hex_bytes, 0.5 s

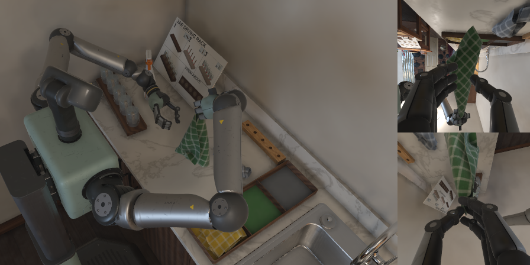R 88 968 925, -31 75 59, -88 0 -47, 0, tips 0 -8 145, 23 -1 145, 0 10 149, -23 -1 145. L -18 1206 1065, 55 29 -78, 82 -2 57, 24, tips 0 21 145, 23 -20 147, 0 -20 146, -23 -20 147. Base. Camera 2320, 6 76 64, 100 -8 0

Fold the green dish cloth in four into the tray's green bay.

7AC80B77678B87C79DFFF80080080080080080080080080080080080082B7FB82F8097C07ACCEC800800800800800800800800800800800800800800800
